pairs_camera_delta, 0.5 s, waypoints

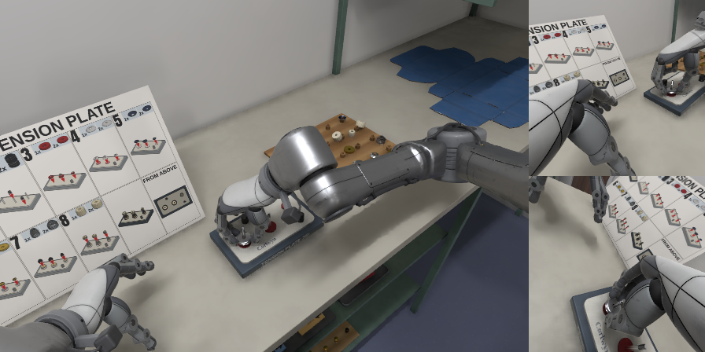R -40 117 691, 4 73 68, -97 -12 19, 24, tips 15 30 134, 26 71 135, 6 70 135, -11 45 64. L -185 201 564, 41 46 79, 32 74 -60, 104, tips 9 10 133, 25 -112 135, 6 -113 135, -11 -113 131. Base. Camera 601, -4 -73 -68

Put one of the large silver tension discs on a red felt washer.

R: position x=+0 y=+2 z=+1 grip=-15 thumb thumb_x=+0 thumb_y=+1 thumb_z=+0 index index_x=+0 index_y=-1 index_z=+0 middle middle_x=+0 middle_y=-1 middle_z=+0 ring ring_x=+0 ring_y=+0 ring_z=+1 | L: position x=+0 y=+0 z=+0 rotation rx=-0.1 ry=+0.0 rz=+0.0 | base forward=+0 left=+0 turn_left=+0.0
